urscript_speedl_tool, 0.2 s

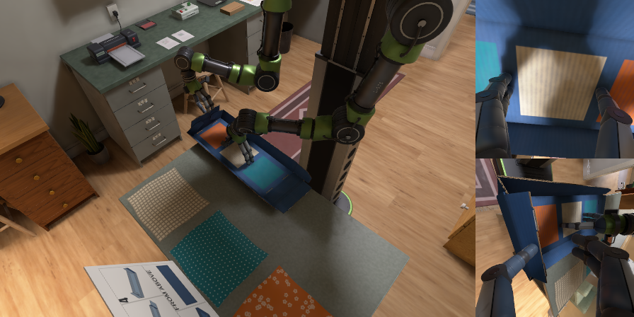R -193 827 983, 44 75 -50, 49 -67 -56, 53, tips 0 -36 146, 12 34 147, -12 34 147. L -59 934 819, 1 100 0, -68 1 73, 126, tips 0 75 145, 12 -74 147, -12 -74 147. Base. Camera 950, -5 77 64, 100 7 0

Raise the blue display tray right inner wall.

speedl(in_tool([0.002, -0.084, -0.056, 0.00, 0.00, 0.00]), a=5) # right
rq_move(153) # right
set_thumb([0.000, 0.000, 0.000]) # right
set_index([0.000, 0.000, 0.000]) # right
set_middle([0.000, 0.000, 0.000]) # right
speedl(in_tool([-0.001, -0.002, -0.001, 0.00, 0.00, 0.00]), a=5) # left
rq_move(19) # left
set_thumb([0.000, 0.000, 0.000]) # left
set_index([0.000, 0.000, 0.000]) # left
set_middle([0.000, -0.001, -0.007]) # left
set_base([0.000, 0.000, 0.00])
